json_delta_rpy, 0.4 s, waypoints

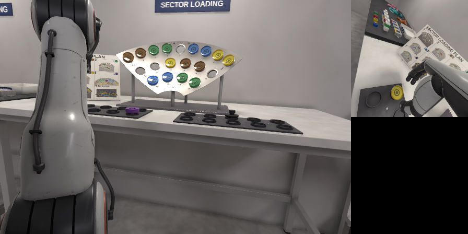R 625 422 948, 3 0 -100, 65 76 2, 64, tips 21 24 176, 34 109 178, 9 109 178, -14 57 93, -30 56 84. Base. Camera -144 -202 1007, 96 20 -21, 21 -98 5

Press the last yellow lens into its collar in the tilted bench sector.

{"arm": {"position": {"x": -3.7, "y": 12.2, "z": -25.9}, "rotation": {"roll": 0.1, "pitch": 1.9, "yaw": 0.5}, "thumb": {"thumb_x": 0.1, "thumb_y": -0.6, "thumb_z": 0.0}, "index": {"index_x": 0.0, "index_y": -0.1, "index_z": 0.0}, "ring": {"ring_x": 0.0, "ring_y": -0.1, "ring_z": -0.1}, "little": {"little_x": 0.4, "little_y": 0.1, "little_z": 0.1}}}
